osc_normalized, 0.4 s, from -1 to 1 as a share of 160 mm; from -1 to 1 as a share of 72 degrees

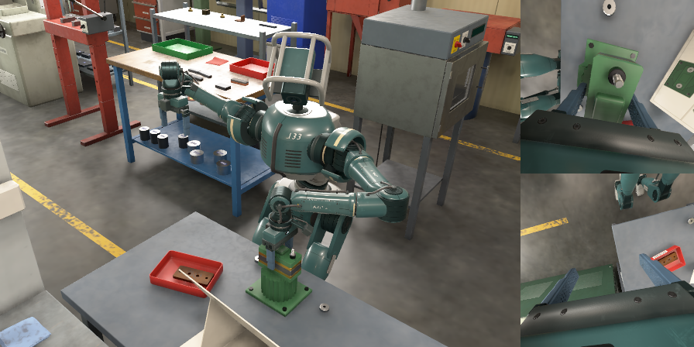R 308 -330 1164, 0 0 -100, 0 100 0, 110. L 408 235 938, 0 1 -100, 100 1 0, 72. Base. Camera 1287 913 1867, -66 -57 -50, -65 76 0

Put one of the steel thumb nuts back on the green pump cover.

[0.000, 0.000, 0.000, 0.000, 0.000, 0.000, -1.00, -0.006, -0.007, 0.367, 0.000, 0.000, 0.000, -0.31, 0.000, 0.000, 0.000]
